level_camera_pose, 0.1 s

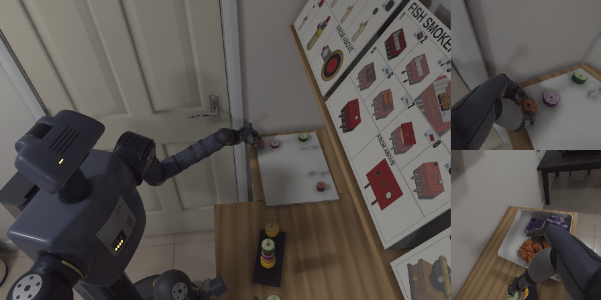R 12 790 230, 69 64 33, 18 28 -94, 96, tips 15 -12 123, 21 106 124, 4 106 125, -13 107 122, -28 104 102. L 64 1086 1083, 63 77 -6, -9 0 -100, 16, tips 15 -26 124, 15 -70 125, 6 -43 74, -10 -40 66, -21 -39 60. Base. Camera 1967, -6 72 70, 100 8 0
R503698308569564533518528406096t500500500i500500500m500500500r500500500l500500500 L516772521563577494491500400016t500500500i500500500m500500500r500500500l500500500 B500500500

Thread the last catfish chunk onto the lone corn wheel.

L516771521563577494491500400000t501485496i502515496m500500498r500500497l500500498
